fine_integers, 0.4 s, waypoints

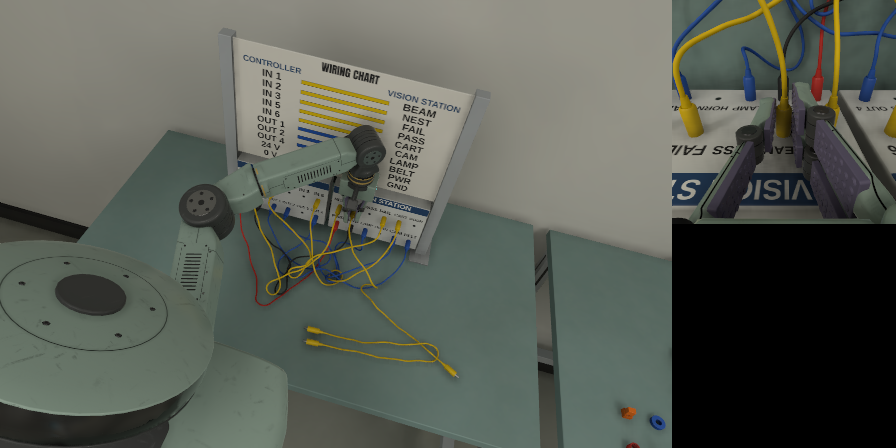R 812 -173 136, 11 0 -99, 0 100 0, 13. Base. Camera -31 -233 1041, 66 8 -75, 24 -96 12
81156,-17283,13630,60,30348,23,1269,0,0,0

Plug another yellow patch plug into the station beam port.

81286,-17259,13566,-1,30233,-21,2769,16,-75,1
